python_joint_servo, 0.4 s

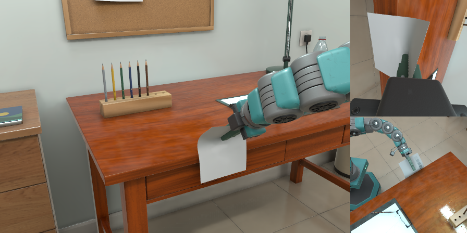R joints -21 4 5 21 -61 23 -11, 657 -66 792, 54 -56 -63, 44 -45 78, 2. Torso joints 186. Camera 524 655 1113, 33 -88 -35, -94 -34 -2
arm.servo_j([-0.371, 0.071, 0.095, 0.365, -1.061, 0.395, -0.188])
arm.gripper.move(0.002)
torso.move(0.186)

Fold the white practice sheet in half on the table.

arm.servo_j([-0.131, 0.091, -0.085, 0.420, -1.211, 0.280, 0.184])
arm.gripper.move(0.000)
